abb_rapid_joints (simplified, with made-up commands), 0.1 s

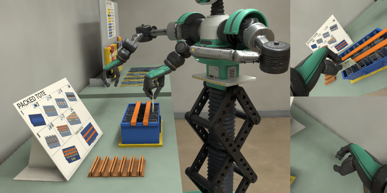R joints 87 63 -95 118 47 -85 95, 480 -264 177, 0 0 -100, 82 -58 0, 24, tips 15 27 124, 23 66 125, 6 66 125, -10 40 66, -21 39 60. L joints 58 64 -64 127 50 -59 35, 454 142 197, 12 -1 -99, -87 48 -11, 0, tips 15 -40 123, 24 -51 125, 6 -52 125, -10 -43 55, -22 -42 51. Torso joints 356. Base. Camera 1016 1205 507, -43 -87 -25, -89 45 -4
T_ROB_R: MoveAbsJ [87.2,62.9,-94.6,117.9,47.0,-85.0,94.7], v10, fine, tool0;
T_ROB_R: g_MoveTo 24.0;
T_ROB_R: Set_thumb [15.0,26.9,124.0];
T_ROB_R: Set_index [23.4,66.0,125.4];
T_ROB_R: Set_middle [6.5,65.9,124.9];
T_ROB_R: Set_ring [-9.6,40.4,66.3];
T_ROB_R: Set_little [-21.5,39.2,59.9];
T_ROB_L: MoveAbsJ [58.5,64.2,-63.5,127.0,50.4,-59.3,35.1], v10, fine, tool0;
T_ROB_L: g_MoveTo 0.0;
T_ROB_L: Set_thumb [15.3,-40.2,123.4];
T_ROB_L: Set_index [24.4,-51.4,125.4];
T_ROB_L: Set_middle [6.2,-52.0,124.6];
T_ROB_L: Set_ring [-10.1,-43.3,55.4];
T_ROB_L: Set_little [-21.9,-41.7,50.8];
Set_torso [355.8];
Set_base [0.0,0.0,0.0];

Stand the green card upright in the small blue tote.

T_ROB_R: g_MoveTo 24.3;
T_ROB_R: Set_thumb [15.2,26.8,124.0];
T_ROB_R: Set_index [23.4,66.2,125.4];
T_ROB_R: Set_middle [6.5,65.2,124.7];
T_ROB_R: Set_ring [-9.6,40.4,66.4];
T_ROB_R: Set_little [-21.1,39.1,59.5];
T_ROB_L: MoveAbsJ [56.7,60.2,-64.8,134.1,41.1,-65.3,44.4], v300, fine, tool0;
T_ROB_L: Set_thumb [22.2,-77.2,101.4];
T_ROB_L: Set_index [17.7,-29.3,113.4];
T_ROB_L: Set_middle [4.5,-34.2,113.8];
T_ROB_L: Set_ring [-10.2,-43.6,55.2];
T_ROB_L: Set_little [-21.5,-41.7,50.8];
Set_base [0.1,-0.1,0.0];
